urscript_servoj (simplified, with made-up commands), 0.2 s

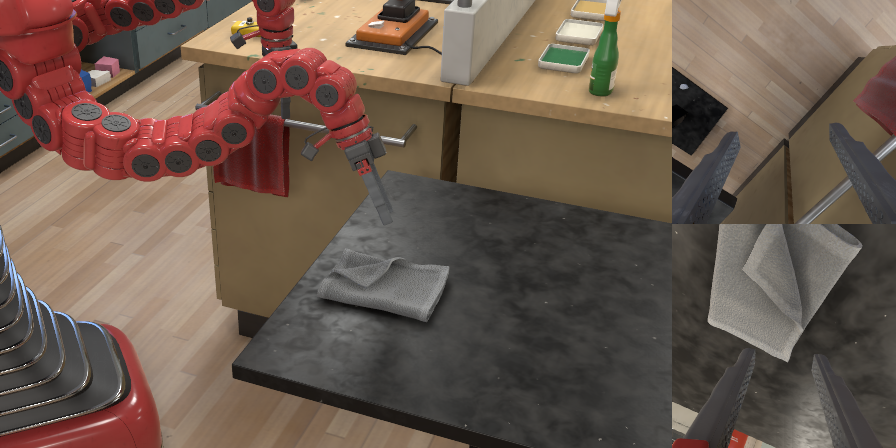R joints 63 25 -23 15 -25 -38 -13, 623 -582 875, 28 -35 -89, 43 88 -21, 51. L joints 13 37 -26 4 19 -40 47, 592 -106 891, 0 0 -100, 0 100 0, 80. Torso joints 479. Camera -1 -1878 1702, 33 80 -51, 93 -38 0
right: servoj([1.0993, 0.4449, -0.3936, 0.2673, -0.4450, -0.6689, -0.2327])
right: rq_move(93)
left: servoj([0.2205, 0.6472, -0.4580, 0.0737, 0.3333, -0.6917, 0.8279])
left: rq_move(0)
set_torso([0.479])

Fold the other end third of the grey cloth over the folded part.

right: servoj([1.2852, 0.4582, -0.3875, 0.2299, -0.1301, -0.6387, -0.3930])
right: rq_move(104)
